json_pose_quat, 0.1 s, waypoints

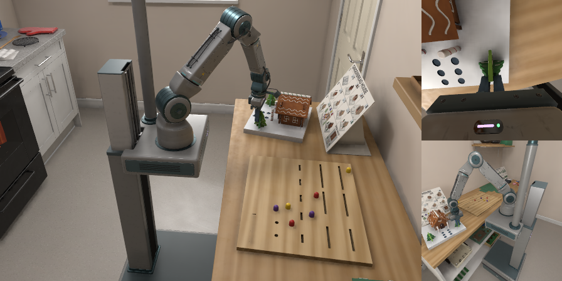R 387 336 67, 0 0 -100, -23 -97 0, 6. Base. Camera 359 -1272 984, -10 83 -55, 99 11 -1
{"arm": {"position": [0.387, 0.336, 0.067], "rotation": [0.001, 0.993, -0.117, 0.001], "gripper": 0.006}, "base": [0.000, 0.000, 0.000]}

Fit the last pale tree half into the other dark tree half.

{"arm": {"position": [0.387, 0.336, 0.062], "gripper": 0.004}, "base": [0.000, 0.000, -0.001]}
